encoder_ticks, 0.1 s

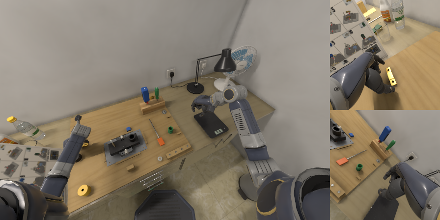R joints 47 42 -51 93 52 -84 -23, 524 -200 234, -1 1 -100, 76 65 0, 19, tips 15 23 125, 15 71 126, 6 43 74, -10 40 66, -21 39 59. L joints 75 36 -78 73 -5 -81 115, 437 520 57, 24 8 -97, 31 -95 0, 52, tips 15 -2 125, 15 -93 126, 6 -44 74, -10 -40 66, -21 -39 60. Torso joints 671. Base. Head -2 50. Camera 110 -2 758, 64 -2 -77, -3 -100 0
2584,2524,1468,3107,2639,1093,1786,19,15,23,125,15,71,126,6,43,74,-10,40,66,-21,39,59,2900,2454,1157,2879,1995,1121,3355,52,15,-2,125,15,-93,126,6,-44,74,-10,-40,66,-21,-39,60,671,0,0,2048,2026,2616

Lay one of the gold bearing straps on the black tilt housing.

2585,2524,1468,3108,2639,1093,1786,19,15,23,125,15,71,126,6,43,74,-10,40,66,-21,39,59,2897,2451,1157,2870,1991,1130,3358,57,15,1,124,15,-97,126,6,-43,74,-10,-40,66,-21,-39,60,671,0,0,2048,2027,2616
